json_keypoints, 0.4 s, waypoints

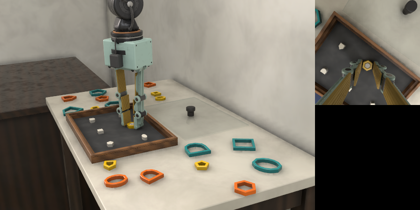R 1001 -74 34, 0 0 -100, 49 -87 0, 37. Camera 647 -1132 459, 36 87 -33, 92 -39 -3
{"arm": {"points": [1000.6, -74.2, 154.1, 986.8, -49.5, 34.1, 1014.9, -99.0, 34.2]}}

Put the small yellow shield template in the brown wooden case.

{"arm": {"points": [992.4, -88.2, 191.6, 975.8, -62.8, 71.6, 1008.4, -114.2, 71.6]}}
